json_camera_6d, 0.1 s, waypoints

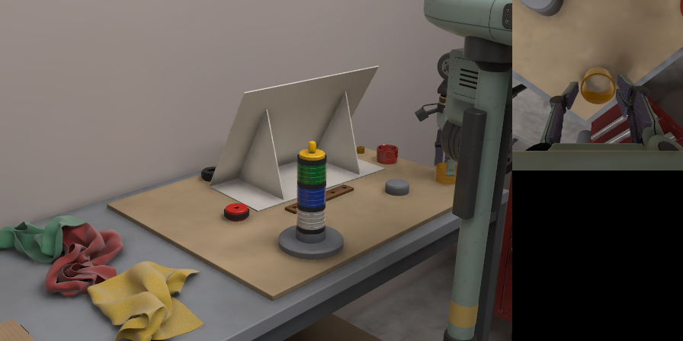R 468 -16 1617, 2 94 35, 5 -35 94, 64. Base. Camera 613, -2 -94 -35
{"arm": {"position": [0.468, -0.016, 1.617], "rotation": [-0.999, -0.003, 0.053, 0.051, -0.349, 0.936], "gripper": 0.064}, "base": [0.000, 0.000, 0.000]}

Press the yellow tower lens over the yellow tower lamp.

{"arm": {"position": [0.468, -0.008, 1.620], "rotation": [-0.999, 0.001, 0.047, 0.044, -0.350, 0.936], "gripper": 0.064}, "base": [0.000, 0.000, 0.000]}
